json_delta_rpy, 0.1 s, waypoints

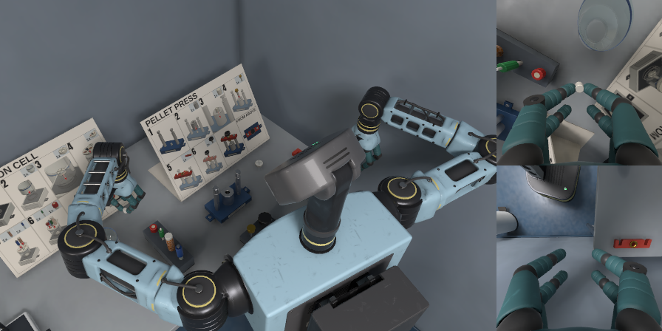R 335 -379 198, 0 0 -100, 96 26 0, 35, tips 19 -26 131, 19 25 131, -19 26 131, -19 -26 131. L 572 275 119, 1 0 -100, 71 71 1, 9, tips 19 13 132, 19 -12 130, -19 -20 131, -19 20 131. Base. Camera -254 312 1165, 57 -31 -76, -48 -88 0

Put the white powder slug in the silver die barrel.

{"right": {"position": {"x": 0.5, "y": -0.5, "z": 0.4}, "grip": 0.33, "index": {"index_x": 0.0, "index_y": 0.3, "index_z": 0.1}, "middle": {"middle_x": 0.0, "middle_y": 0.6, "middle_z": -0.1}, "ring": {"ring_x": 0.0, "ring_y": 0.0, "ring_z": 0.1}}, "left": {"position": {"x": -13.1, "y": -65.0, "z": 59.2}, "rotation": {"roll": 0.2, "pitch": 0.4, "yaw": -6.5}, "grip": 0.00, "thumb": {"thumb_x": 0.0, "thumb_y": -2.0, "thumb_z": -0.4}, "index": {"index_x": 0.0, "index_y": 4.7, "index_z": -1.9}, "middle": {"middle_x": 0.0, "middle_y": -0.3, "middle_z": 0.1}, "ring": {"ring_x": 0.0, "ring_y": 0.3, "ring_z": 0.1}}, "base": {"forward": -0.2, "left": -0.2, "turn_left": 0.0}}
